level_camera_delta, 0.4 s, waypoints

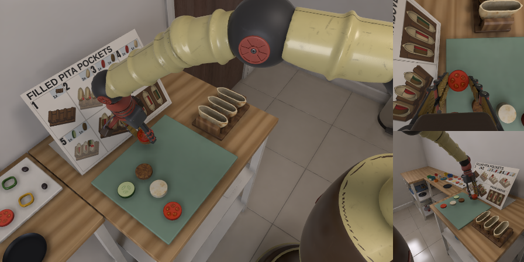R -170 764 603, 16 96 23, 81 0 -58, 52. Camera 1635, 0 78 63, 100 0 0

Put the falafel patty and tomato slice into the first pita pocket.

R558451509460495534492
